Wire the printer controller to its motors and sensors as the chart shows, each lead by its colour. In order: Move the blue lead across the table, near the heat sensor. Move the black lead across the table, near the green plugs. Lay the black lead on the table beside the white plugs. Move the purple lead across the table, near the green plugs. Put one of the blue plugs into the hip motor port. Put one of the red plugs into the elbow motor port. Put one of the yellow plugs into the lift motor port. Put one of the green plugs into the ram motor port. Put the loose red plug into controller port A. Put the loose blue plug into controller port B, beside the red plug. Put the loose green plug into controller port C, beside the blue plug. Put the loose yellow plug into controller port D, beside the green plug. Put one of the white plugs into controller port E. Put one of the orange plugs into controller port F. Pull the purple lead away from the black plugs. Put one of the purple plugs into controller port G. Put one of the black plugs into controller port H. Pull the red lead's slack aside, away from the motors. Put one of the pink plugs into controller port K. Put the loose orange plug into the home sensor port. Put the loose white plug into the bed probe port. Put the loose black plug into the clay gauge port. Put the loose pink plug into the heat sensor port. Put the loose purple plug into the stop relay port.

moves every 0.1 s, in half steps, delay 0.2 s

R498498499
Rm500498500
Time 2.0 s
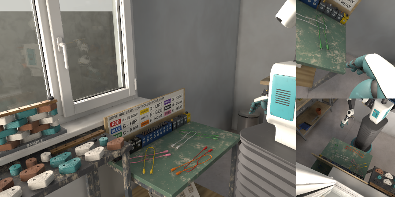C518 R654638574500600500457500590096t515488623i521606624m504606625r487607622l472604602e733548538

Ri498500500m500481499r500489501l500498501
Ri496500500m500456485r500458494l502476507
Ri495500500m502445462r502437467l506446496
Rm502459456r503450448l507439468
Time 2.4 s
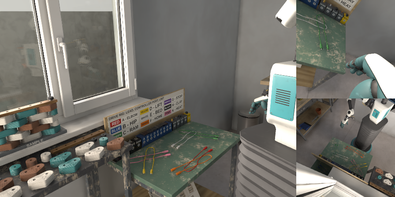C518 R654638574500600500457500590092t515488623i519605624m504584623r487590622l472597606e733548537

Ri498500500m502483469r502477457l505462455
Rl501489465
R496498498m500499494l500500486
Rm500500496r500500498l500502495
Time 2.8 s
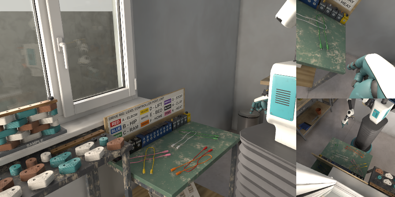C518 R654638574500600500457500590072t515488623i516605624m506544579r490539571l479538566e733548537

R497496501m500500497r500500498l500501497
R495490511504496497500r500500498
R490482529507490495500r500500498l501500499
R485470546511484492500l501500499
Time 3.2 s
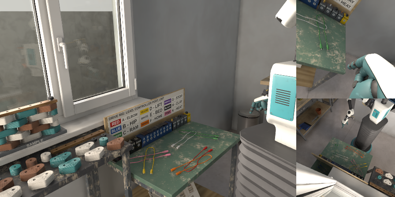C518 R654637575500600500456500590072t515488623i515605624m506544575r490539569l478539561e733548538

R483454565516480490500
R478438579520476488500r500501499
R474424586523474485500
R470412586523472485500r500501499
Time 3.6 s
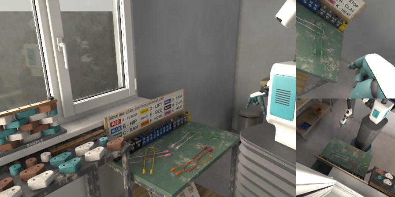C518 R651629587506599511445494583072t515488623i515605624m506544575r490539567l479539560e726537542

R467402582525474486500
R467400573525476486500
R468406558522480487500
R474422543517484488500
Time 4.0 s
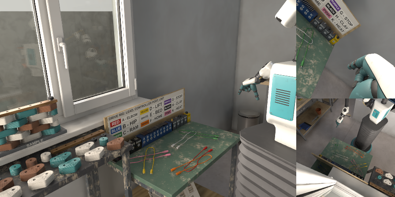C518 R646611605513595528430489570072t515488623i515606624m506544575r490540567l479539560e714520542

R480440530513488493500
R488466514506492496500
hold
hold
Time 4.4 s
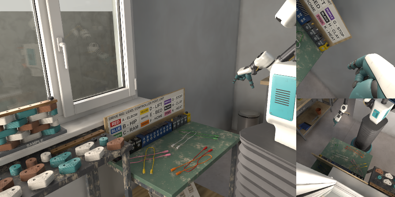C518 R642599612516591538423487563072t515488623i515606624m506544575r490540567l479539560e707512540

R499496497
hold
hold
hold
R497496496
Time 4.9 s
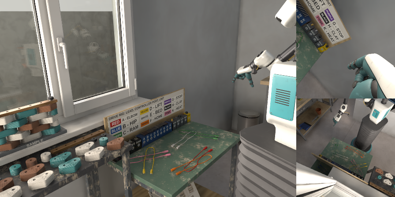C518 R642599612515591538423487562072t515488623i515606624m506544575r490540567l479539560e707512540

R498494495
hold
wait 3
R502490501504500500500
R510474507511502501500
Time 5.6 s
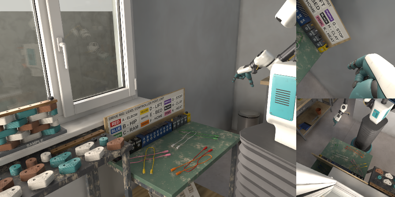C518 R642599612515591538423487562072t515488623i515606624m506544575r490540567l479539560e708512540

R521452515521504502500
R534430522528506503500
R545416523534508504500
R552410522537510503500
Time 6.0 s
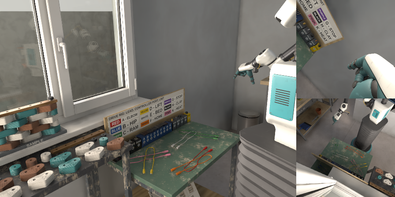C518 R646591616515586548425479562072t515488623i515606624m506544575r490540567l479539560e715514537

R552412517537512503500
R549416514535512502500
R541428507530512502500
R532448503521510502500
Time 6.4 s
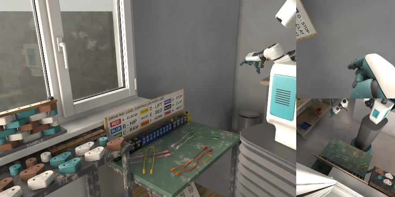C518 R656573620518572567430462560072t515488623i515606624m506544575r490540567l479539560e729524530

R520466501513506502500
hold
hold
R496498498
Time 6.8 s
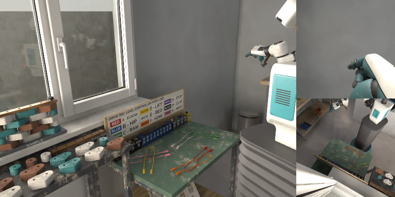C518 R661566621520566573433455559072t515488623i515606624m506544575r490540567l479539560e735530528

hold
hold
R506492501503504499500
R519486503506506501500
R539474506512512499500
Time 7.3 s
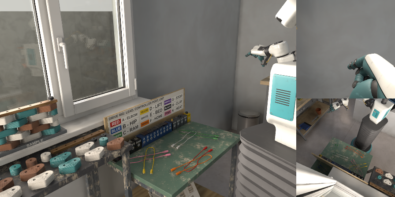C518 R662565621521565573433455559072t515488623i515606624m506544575r490540567l479539560e735531528

R560464506516516495500
R580450502519524489500
R589450498520528488500
R587470497513530488500
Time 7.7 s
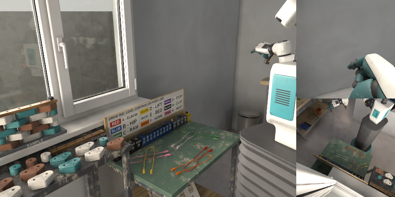C518 R674559623530557576438451561072t515488623i515606624m506544575r490540567l479539560e741544526

R580502498503530495500
R559548507491524509500
R536588518482516522500e470648511
R513614522477510531500e478602500
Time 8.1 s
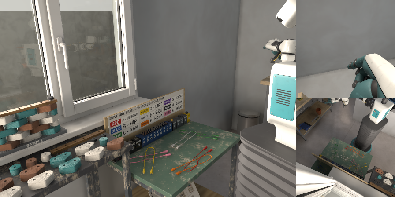C518 R690559622545554571450450570072t515488623i515606624m506544575r490540567l479539560e742570527

R501620521476508535500
R495618513475506532500
R488620505474506529500
R472606497474502520500
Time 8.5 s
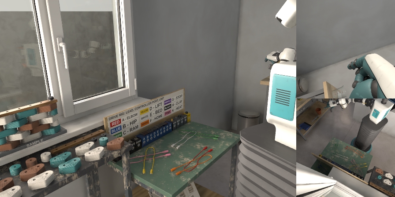C518 R692583626534574558465453581072t515488623i515606624m506544575r490540567l479539560e736590526

R452590489471498512500
R428564483472488502500
R408536478476478494500
R391508472479468489500
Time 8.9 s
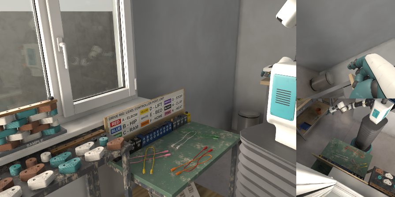C518 R684603624526587543467466588072t515488623i515606624m506544575r490540567l479539560e718613528

R384488468482460486500
R380476466487456487500
R387474467489456490500
R399474469492460494500
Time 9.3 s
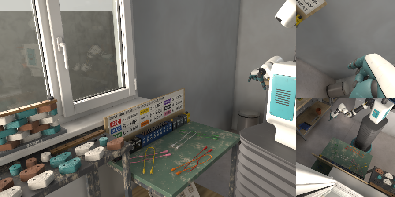C518 R661603618523590538444480580072t515488623i515606624m506544575r490540567l479539560e688623536

R418478472494466495500
R438484477496476496500
R461490485496484498500
R476494490
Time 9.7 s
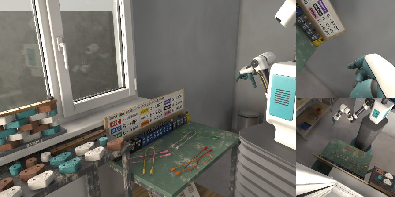C518 R644599613518590539426486566072t515488623i515606624m506544575r490540567l479539560e668623539

R492494494499496502500
hold
hold
hold
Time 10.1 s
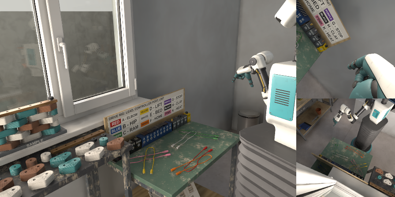C518 R642599612516591539423487563072t515488623i515606624m506544575r490540567l479539560e665622539

hold
B500498501
B500495504
B500491507
B500487510
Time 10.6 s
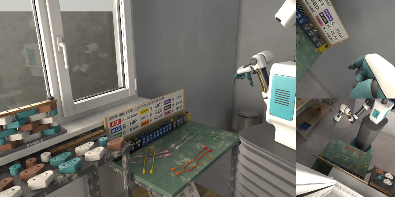C518 R641598612515591539423487562072t515488623i515606624m506544575r490540567l479539560e666622540

B500482513
B500479516
B500475519
B500472522
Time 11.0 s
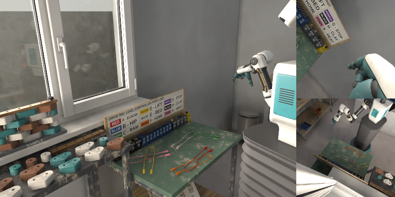C518 R642599616514591539421487560072t515488623i515606624m506544575r490540567l479539560e670622544

B500468525
B500465528
B500462530
B500459531
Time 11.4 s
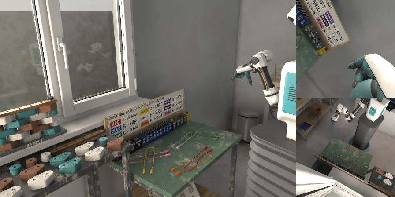C518 R643599621511591540417487554072t515488623i515606624m506544575r490540567l479539560e675622552

B500456533
B500452536
B501451538
B501448540
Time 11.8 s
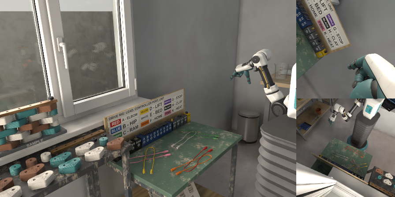C518 R643599630507591541412487546072t515488623i515606624m506544575r490540567l479539560e682622563

R498498499 B501447541
B501445543
B501443544
B501441545
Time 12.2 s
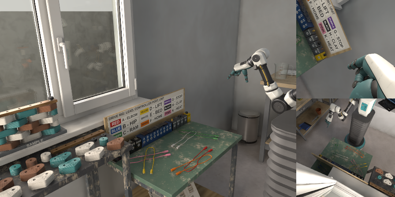C518 R643599640503591541407487535072t515488623i515606624m506544575r490540567l479539560e689622578

B501441545
B501439547
B501439547
B501439547
